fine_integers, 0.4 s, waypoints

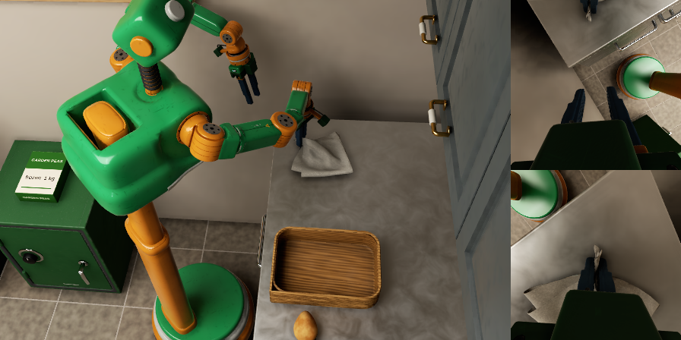R 441 -96 13, 1 2 -100, 99 11 1, 4. L 386 63 131, 8 -24 -97, -94 -33 1, 30. Camera -345 -962 1394, 35 50 -79, 78 -63 -6
44125,-9641,1283,-20904,-23376,-250,373,38645,6347,13096,24290,-17163,3008,2968

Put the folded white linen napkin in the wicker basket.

44135,-10033,2043,-20874,-23384,-152,103,38722,6320,13071,24227,-17175,3133,2969
